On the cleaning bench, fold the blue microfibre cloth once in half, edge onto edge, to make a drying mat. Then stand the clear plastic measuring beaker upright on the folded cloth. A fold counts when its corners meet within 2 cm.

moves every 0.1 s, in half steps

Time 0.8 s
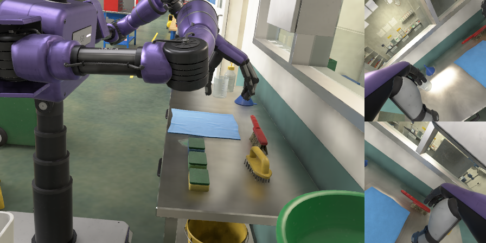C521 R553598593502600501600498496120t526509718i537654719m507657719r478658713l451671685e502546475 L519588739499600503400499503119t527490718i537347719m507343719r478342713l453341690e397577799

R468542520t500511500i500488500m500488500r500488500l501494503 L500540419493504495500t500488500i500512500m500512500r500512500l500512502e526508495
R467538522500502500500t500510500i500488500m500488500r500488500 L500536423493504495500t500490500i500512500m500512500r500512500l499510500
R465542523500504500500t500509500i500488500m500488500r500488500l500492503e505524522 L503538413493506495500t500490500i500512500m500512500r500512500l499508499e549530488
R465546523t500509500i500488500m500488500r500488500l500489503e503498520 L506540404493506493500t500491500i500512500m500512500r500512500l499510499e569552475
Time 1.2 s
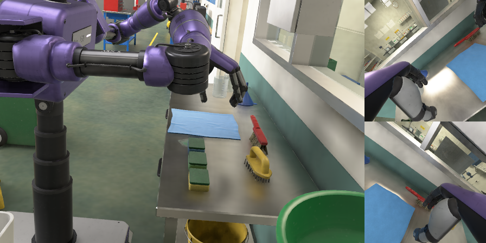C521 R546608598503600500600497493091t526523718i537638719m507641719r478641713l452659690e503550479 L520597721500600502400500505089t527476718i537362719m507359719r478358713l452355691e403576798

R465548523498502500500t500509500i500488500m500488500r500488500l500488502e503490520 L508544402495506493500t500491500i500512500m500512500r500512500l500511500
R463544523500502500500t500509500i500489500m500488500r500488500l499490500e503508526 L508546404495506495500t500491500i500511500m500512500r500512500l500512500
R463544523500504500500t500508500i500495500m500495500r500495500e506526528 L510548406496508497500t500491500i500505500m500510500r500505500l500506500
R465546523t500509500i500497500m500495500r500495500l499491499 L512550408t500492500i500503500m500505500r500505500l500505500
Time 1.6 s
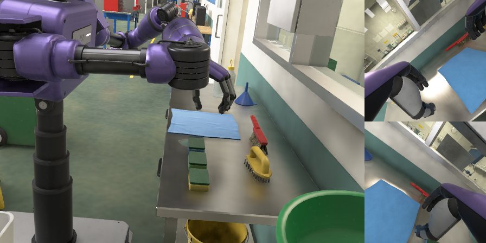C521 R539618603504600500599496490068t526534718i537626719m507629719r478629713l452645691e503549484 L523608701503600501400503508065t527465718i536374719m507373719r478370713l452368691e418589791

R467554522498504502500t500500499i500497500m500498500r500497500l500486500 L516558409496506499500t500498500m500503500r500503500
R473550522500504500500t500498500i500499500m500499500r500499500l500493500 L525556416t500502500m500501500r500503500
R478548519500502500500t500499500i500499500m500499500r500499500l500497500 L526558420498506498500t500498500i500502500m500502500
R488546516t500510499i500496499m500498499l500495500e502532512 L528560422498506496500t499500500i501500500m499500500
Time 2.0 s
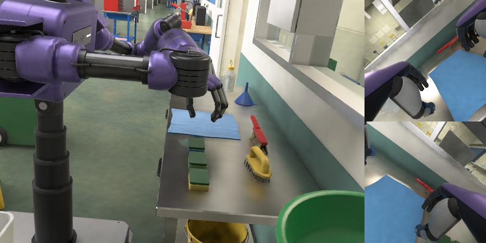C521 R534629607505600500599495488065t526534717i537624719m507627719r478627713l452635691e504556491 L529621683503600501401502511061t527463718i536376719m507376719r478374713l452370691e434603780

R503544508t500504500i500501500m500498500l500496500e501528504 L533564429t500496500i500501500m500501500
R511536505t500502500i500499500l500496500e500528498 L535566443498504496500t500499500i500499500m500499500
R516528500t500497501i500503501l500499500e499526494 L538560463
R516522500t500500501i500501500l500499500e499522492 L536552481
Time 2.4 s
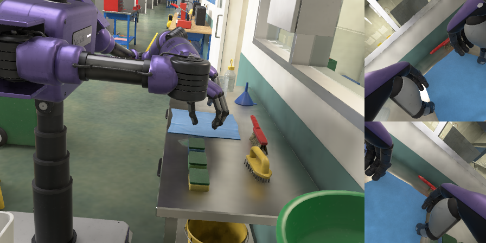C521 R537637608504600499599496488060t526538717i537624719m507625719r478626713l452630691e504560492 L536633673503600501401502513060t527461718i537375719m507375719r478374713l452370691e442614770

R512518500 L529542494
R508514499t500501500 L522530499
R504504498 L510514503
hold
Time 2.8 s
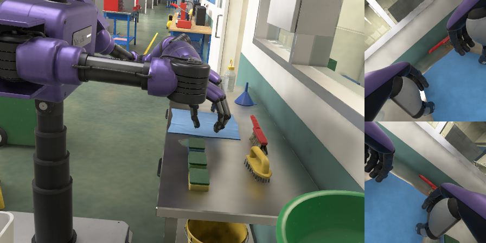C521 R539640608504600499599496488060t526539718i537625719m507625719r478626713l452630691e504562491 L541640671503600500401503513060t527461718i537375719m507375719r478374713l452370691e441617769

hold
hold
R498500500
hold
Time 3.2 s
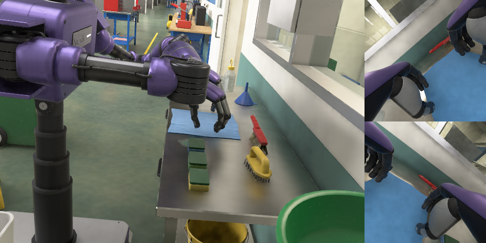C521 R539640608504600500599496488060t526539718i537625719m507625719r478626713l452630691e504562491 L541640672504600500401504513060t527461718i537375719m507375719r478374713l452370691e440617769

L498496502
hold
R496498501
hold
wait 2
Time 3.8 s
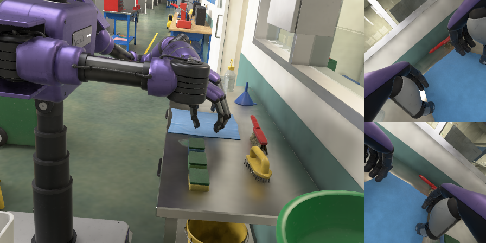C521 R539640608504600500599496488060t526539718i537625719m507625719r478626713l452630691e504562491 L541640672504600500401504513060t527461718i537375719m507375719r478374713l452370691e440617769

R496508501 L494506499
R492522499 L492518497
R492530497 L489524495
R494528497 L492516497500498500500
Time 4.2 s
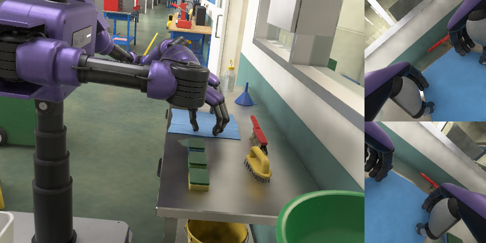C521 R538645608504600499599496488060t526539718i537625719m507625719r478626713l452630691e504564491 L540644671504600500401504513060t527461718i537375719m507375719r478374713l452370691e438619770

R496522499 L494506499
R496520499 L498504500
R498514498 L500506500
R498510498t501497501
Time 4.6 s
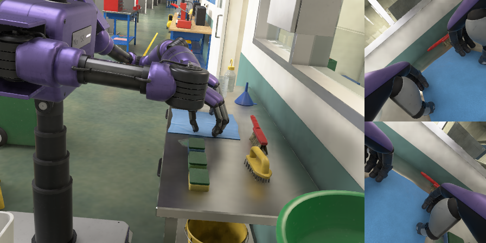C521 R538645608503600500599498488058t526541717i537625719m507625719r478626713l452630691e504566491 L540645671504600500401504512060t526462718i537375719m507375719r478374713l452370691e438619769

R498506498 L498502500
Rt501496501
Lt500499500
hold
Rt500496501
Rt500495501
hold
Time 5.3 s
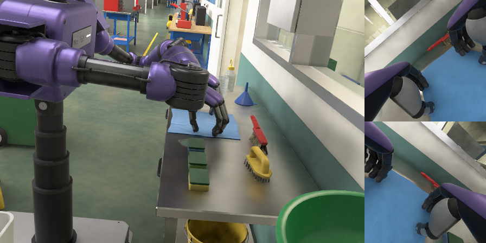C521 R538645608503600500599497488059t526540718i537625719m507625719r478626713l452630691e504566491 L540645671504600500401504512060t526461718i537375719m507375719r478374713l452370691e438619769

L500504500
Rt500495501
Lt499500500
R496506499t500494501
L498504500
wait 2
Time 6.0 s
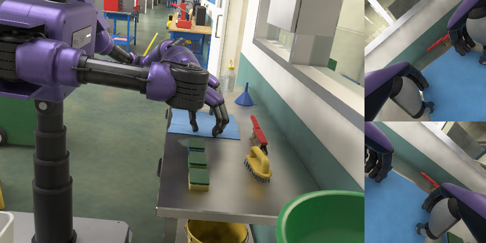C521 R538645608503600500599497488060t526539718i537625719m507625719r478626713l452630691e504566491 L540645671503600500401503512060t526461718i537375719m507375719r478374713l452370691e438619769

Rt500503500i500496500m500495500r500495500l500495500 Lt500495500i500505500m500505500r500505500l500505500
Rt500504500
R498508500t500505500i500496500m500495500r500495500l500495500 Li500505500m500505500r500505500l500505500
Rt500505500i500496500m500495500r500495500l500495500 Lt500496500i500505500m500505500r500505500l500505500
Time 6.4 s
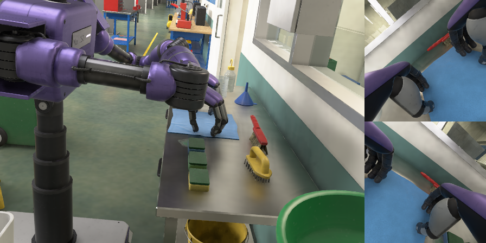C521 R538645608503600500599497488052t526542718i537620719m507620719r478621713l452624691e504566491 L540645671503600500401503512051t526457718i537381719m507380719r478379713l452376691e438619769

Rt500505500i500496500m500495500r500495500l500495500 Li500505500m500505500r500505500l500505500
Rt500505500i500496500m500495500r500495500l500495500 Lt500496500i500505500m500505500r500505500l500505500
R498506498t500505500i500496500m500495500r500495500l500495500 Lt500496500i500505500m500505500r500505500l500505500
Rt500505500i500496500m500495500r500495500l500495500 L500506500t500496500i500505500m500505500r500505500l500505500
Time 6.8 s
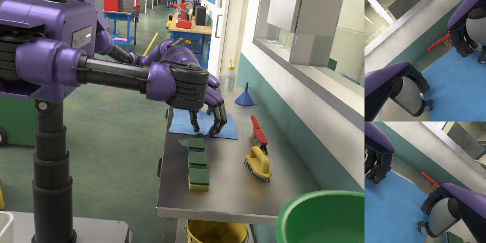C521 R538645608503600500599497488041t526547718i536615719m507613719r478614713l452618691e504566491 L540645671504600500401503512040t526454718i537387720m507387719r478386713l452383691e438619769

R500506498t500505500i500495500m500495500r500495500l500495500 Lt500495500i500505500m500505500r500505500l500505500
Rt500506500i500495500m500495500r500495500l500494500 L498504500t500495500i500505500m500505500r500505500l500505500
Rt500506500i500495500m500495500r500495500l500494500 Lt500495500i500506500m500505500r500505500l500505500
Rt500506500i500495500m500495500r500495500l500494500 Lt500495500i500506500m500505500r500505500l500505500
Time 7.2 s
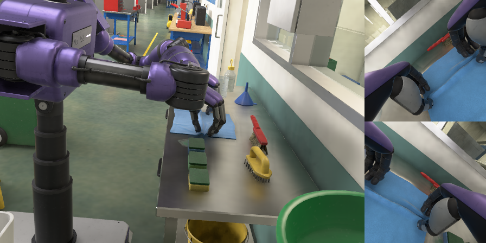C521 R538645608503600500599497488029t526553718i536609719m507607719r478607713l452610691e504566491 L540645671504600500401504512028t526448718i537394720m507393719r478393713l452389691e438619769

Rt500506500i500495500m500495500r500495500l500494500 Lt500495500i500506500m500505500r500505500l500505500
Rt500506500i500495500m500495500r500495500l500494500 Lt500495500i500506500m500505500r500505500l500505500
Rt500506500i500495500m500495500r500495500l500494500 Lt500495500i500506500m500505500r500505500l500505500
Rt500505500i500495500m500495500r500495500l500494500 Lt500495500i500506500m500505500r500505500l500505500
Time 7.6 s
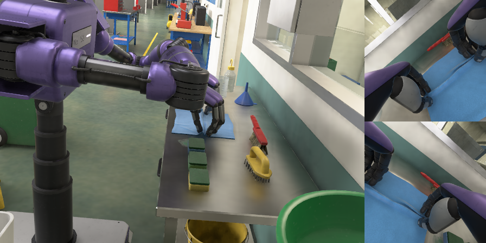C521 R538645608503600500599497488015t526560718i536602719m507600720r478601713l451602691e504566491 L540645671504600500401504512015t526442718i537401720m507400719r478399713l452396691e438619769

Rt500505500i500495500m500494500r500495500l500494500 L498506500t500495500i500507500m500505500r500505500l500505500
R498508500t500506500i500495500m500494500r500495500l500494500 Lt500495500i500507499m500505500r500505500l500505500
Rt500506500i500494500m500494500r500495500l500494500 Lt500495500i500507499m500505500r500505500l500505500
R500506500t500501500i500494500m500494500r500495500l501494500 Lt500495500i500507500m500505500r500505500l500505500
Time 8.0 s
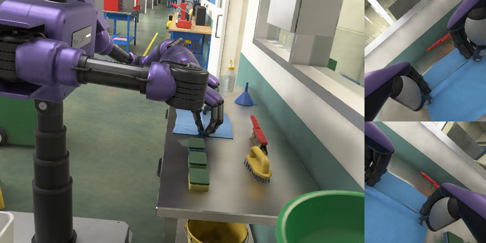C521 R538645608504600500599496488004t526565718i537597720m507594720r478594713l451594691e504566491 L540645671504600500401504512004t526438718i537408720m507406720r478406713l452402691e438619769

R500506498i500493499m500494499r500495500 Lt500498500m500505500r500505500l500505500
Ri500492499m500494499r500495500 Lt500499500i500503500m500506500r500505500l500505500
Ri500493499 L498504500t500491498i499505499m500502499
Rt500509498i500495498m500498499 Lt501480494i499511496m500504497
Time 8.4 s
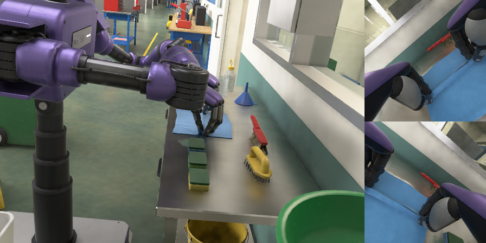C521 R538645608504600500599496488001t526563718i537592720m507589720r478589713l452591691e504566491 L540645671504600500401504512001t527437718i537410720m507410720r478411713l452408691e438619769

Rt501519494i499491496m500495497 Lt502471491i498515494m500506496
Rt502528491i499487494m500493496 L498506502t502471490i499516494
Rt503528491i498485495
hold
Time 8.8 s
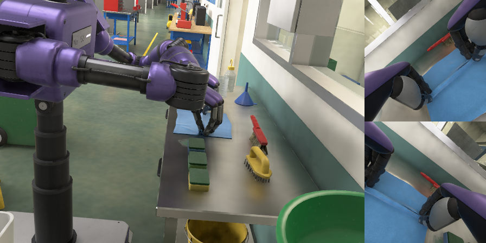C521 R538645608504600500599496488000t526567718i537592720m507589719r478588713l452591691e504566491 L540645671504600500401504512000t527434718i538410721m507411718r478412713l452408691e438619769

Lt502473491
Rt503527491i499485494m501492497
hold
R498502498i499484494 L498500500
R496486499 L496484501
R490468499 L490468501
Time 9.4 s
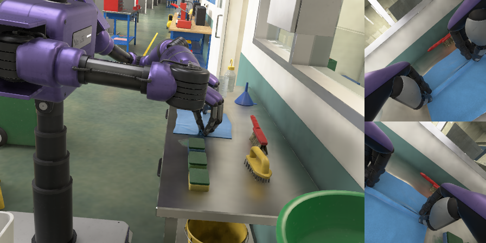C521 R538644608504600500599496488000t526567718i537593720m507589720r478588713l452591691e504566491 L539643671504600500401504512000t527434718i538409721m507411718r478412713l452408691e438619769

R476452499500500502500 L476450503501500504500
R464446499499500504500e500480502 L464446503499502510500
R462452501499500506500e500480502 L464452503499502510500
R468466502 L472464502501500510500
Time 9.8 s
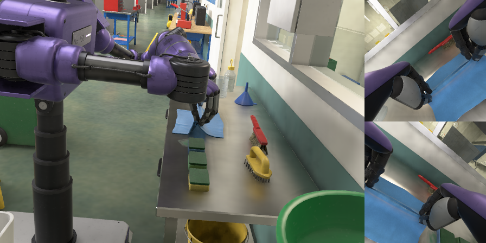C521 R531633608502600500599498488000t526567718i537592720m507589720r478588713l452591691e504560491 L532633671500600498401500512000t527434718i538409721m507411718r478412713l452408691e441615770

R482484500499500504500 L484480502
R494494499
hold
Lm501505498
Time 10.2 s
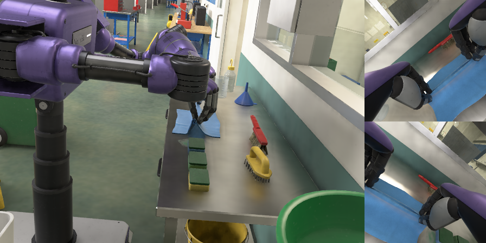C521 R530632608501600500599499488000t526567718i537592720m507589720r478588713l452591691e504559491 L531632672497600499401498512000t527434718i538409721m507412718r478412713l452408691e443613770

hold
R490494499e500494498 L490494499500500502500
R470480502501500504500e500460498 L472480502501502510500
R448464503499500508500e496420501 L450464502500502516500e527460505
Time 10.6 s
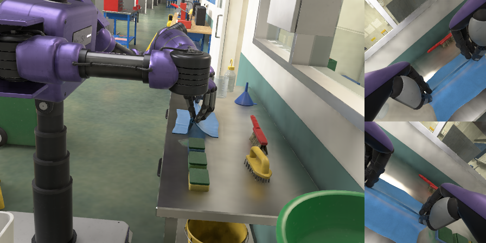C521 R526630608499600500599501487000t526567718i537592720m507589720r478588713l452591691e504555492 L527630672493600499401493513000t527434718i538409721m507412718r478412713l452408691e444613769

R430448501500500512500e494408503 L434448503501500520500e530442512
R420442502500500514500e491408505 L424442504501500524500e535444504
R414444503498498514500e489428507 L418446503500502528500e531440504
R412448503498498516500e487428508 L418452505500502530500e524428513
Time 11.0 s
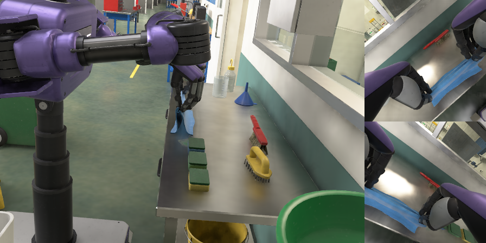C521 R508619608491600501599509488000t526567718i537592720m507589720r478588713l452591691e502535493 L510619672477597499403477513000t527434718i538409721m507412718r478412713l452408691e448599774

R404458504498500516500e489446509 L410458506499502526500e507416525
R398470503498500514500e488450514 L402468505501502524500e490410536
R394486504498498514500e488454518 L398482503499502522500e475414538
R398498505498498514500e494478519 L402498505499502522500e472440530
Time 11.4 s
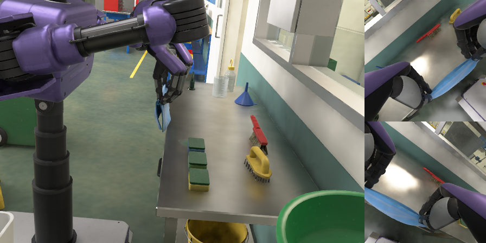C521 R487614608483599502598517487000t526567718i537592720m507588720r478588713l452591691e499520498 L488614673463593500408463513000t527434718i538410721m507412718r478412713l452408691e444579782

R422536504e506522517 L422536506498502518500e468486520
R456572504497498508500 L456570502m500505498
R504584501 L506582501499500504500
R550570500499498504500 L550570500498500498500
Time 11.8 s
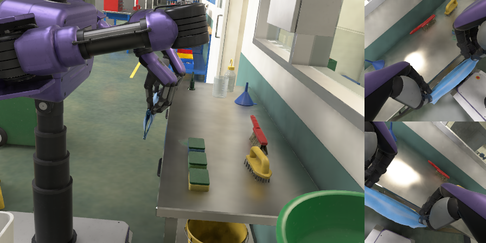C521 R480626609480598500597520487000t526567718i537592720m507588720r478588713l452591691e500525503 L482626673458591500410459514000t527434718i538410721m507412718r478412713l452408691e436579786

R584544495500500500500 L582544497499498492500t502473491
R598524493e506526453 L594522496500498486500
R604512495501500496500e508540453 L600512497500498482500
R604510495503500494500 L600512497499498480500
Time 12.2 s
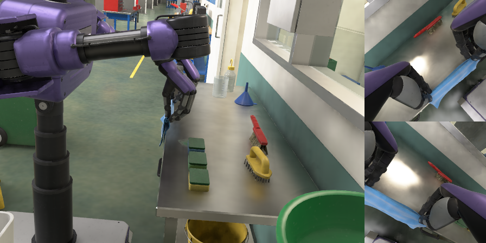C521 R502633608479598499597520488000t526567718i537592720m507588720r478588713l452591691e502532497 L505633672464593500408465514000t527434718i538409721m507412719r478412713l452408691e442584782

R604516493503502492500 L600514497499498480500m501506497
R604516495503502490500 L600516497499498478500
R602516495503502490500e504526481 L598516497499498476500e525520477
R598516493503502490500e502522486 L593516498501498476500e523522477
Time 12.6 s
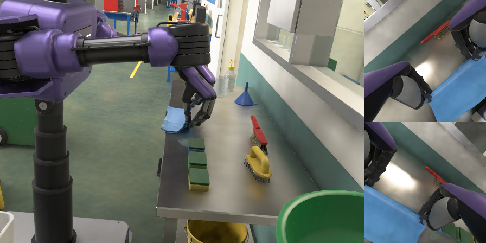C521 R525638608482598498598518488000t526568718i537592720m507588720r478588713l452591691e503537493 L527637672475597500404475514000t527433718i538409721m507412719r478412713l452408691e448588778

R588514495e503524490 L582514497499498478500e519534475
R574510494503502490500e503524494 L570512497499498480500e517536476
R558508497e503524496 L555510501500498484500
R542506497e503522496 L538506499500498486500
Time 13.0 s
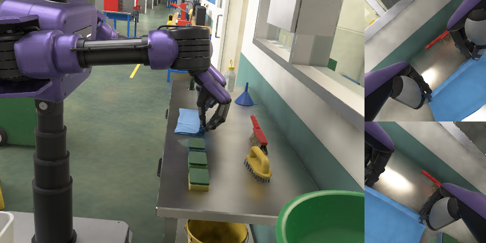C521 R540640607484599499598516488000t526568718i537592720m507588720r478588713l452591691e503539492 L542640671483599500402483513000t527433718i539409721m507412719r478412713l452408691e451592774

R522502497e502514500 L520504499
R508498499e501512496 L506500501
R498498500501500494500
L498498500
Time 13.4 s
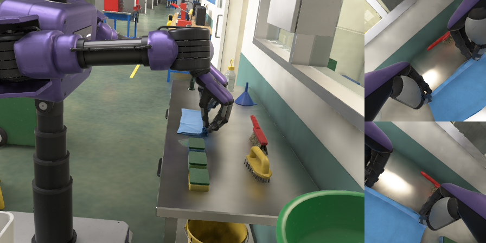C521 R542641607487599500598513488000t526568718i537592720m507589720r478588713l452591691e503539492 L544640671486599500402486513000t527433718i539409721m507412719r478412713l452408691e451593774

hold
R498498500500500500500
R498494500499498508500 L498494500499498508500
R496490501500496518500 L496490501500496516500
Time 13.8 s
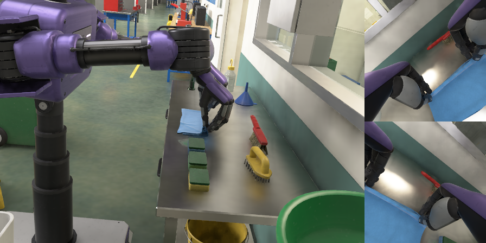C521 R542640607483599499598517488000t526568718i537592720m507588720r478588713l452591691e503539492 L544640671483599499402483512000t527433718i539409721m507412719r478412713l452408691e452593773

R498486498501496526500 L498484500499494524500
R498484498500494530500 L498482500500494530500
R498482500500494532500 L500482502500494534500
R498482502500494532500 L500480502502494534500
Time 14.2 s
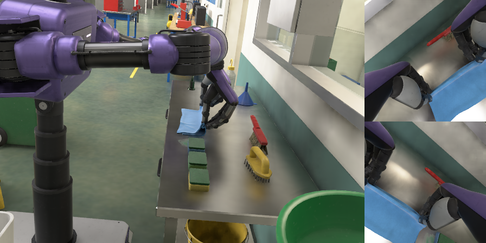C521 R540636607460592498592539492000t526568718i537592720m507588720r478588713l452591691e503542493 L542637671460592497408461507000t527434718i538409721m507412719r478412713l452408691e461591767

R504476501502494528500 L504474499502496528500
R508468499501494524500e502514532 L508466499501496524500e555470455
R508466501500494518500 L510466501502496518500e548460464
R508472501500496512500 L510470501502496512500t502473490e538466469
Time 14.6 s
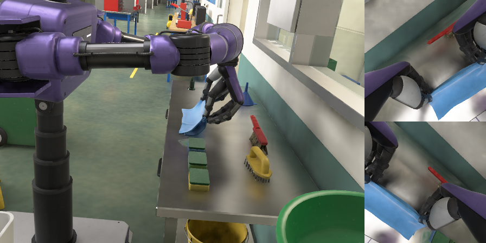C521 R541630607444583495583556496000t526569718i537592720m507588720r478588713l452591691e504544498 L543630671444583495417444504000t527434718i538409721m507412718r478412713l452408691e470585760

R504486499 L506484499e525484477
R500494500 L500492500
L496498499502500498500
hold
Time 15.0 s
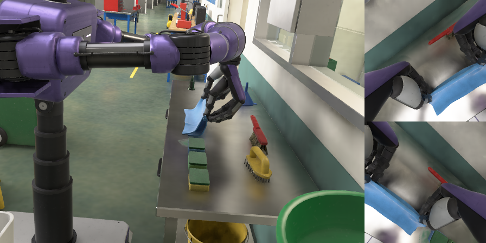C521 R542629607444582495583556496000t526569718i537592720m507588720r478588713l452591691e504543499 L544628671443582495417444503000t527434718i538409721m507412718r478412713l452408691e472582759

L498498500
hold
hold
R498482500501498490500 L498482500499500490500e502484502
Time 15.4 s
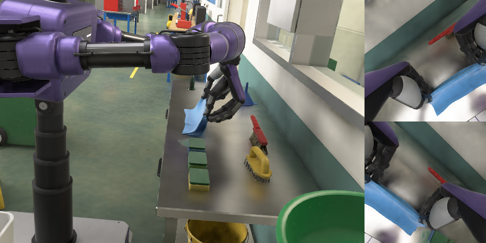C521 R542629607444583495583556496000t526569718i537592720m507588720r478588713l452591691e504543499 L544629671444583495417444503000t527434718i538409721m507412718r478412713l452408691e472582759

R498466498501498480500 L500466500499500480500e490466519
R496448499502500471500 L496446501502498469500e485466524
R496442499502500466500 L496442499501498464500e479480525
R500444498502500466500 L500444500501500464500e479488523
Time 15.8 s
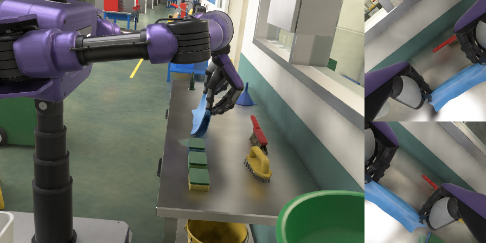C521 R544619607466594497594534497000t526569718i537593721m507589720r478588713l452591691e502534493 L545619671465594497406465502000t527433718i538409721m507412719r478412713l452408691e466575766

R502448500502500466500 L502448500502500466500e482492518
R506452497500500468500 L506448497500500466500
R512452498500500468500 L512450498500500466500
R522454499502498467500t502525491 L524454499500500468500
